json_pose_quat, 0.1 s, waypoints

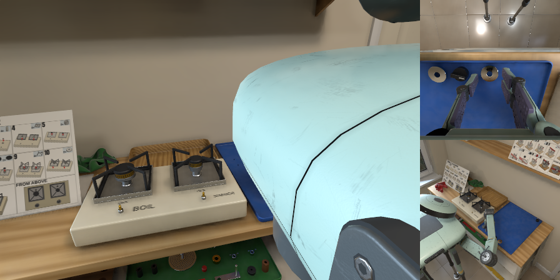R 490 -89 51, 0 0 -100, -6 100 0, 48. Base. Camera 6 233 443, 91 -13 -39, -15 -99 -4
{"arm": {"position": [0.490, -0.089, 0.051], "rotation": [0.001, 0.028, -1.000, 0.001], "gripper": 0.048}, "base": [0.000, 0.000, 0.000]}

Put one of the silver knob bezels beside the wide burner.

{"arm": {"position": [0.491, -0.089, 0.049], "rotation": [0.000, 0.028, -1.000, 0.001]}}
